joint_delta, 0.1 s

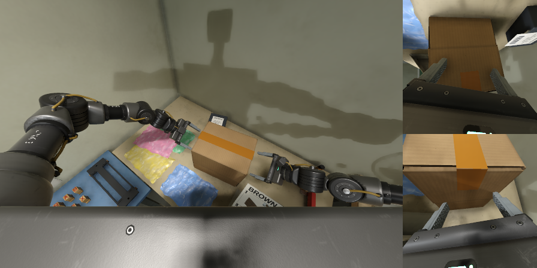R joints 34 75 -93 128 8 -17 24, 361 -265 170, 51 59 -62, 86 -41 31, 100. L joints 74 28 -112 85 -21 24 28, 504 40 170, -14 -77 -62, 86 -41 31, 100. Torso joints 900. Base. Head 0 56. Camera 121 0 784, 56 0 -83, 0 -100 0

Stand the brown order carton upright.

R518479486503500476504500 L497487503506500483502500 B500500500 E501500
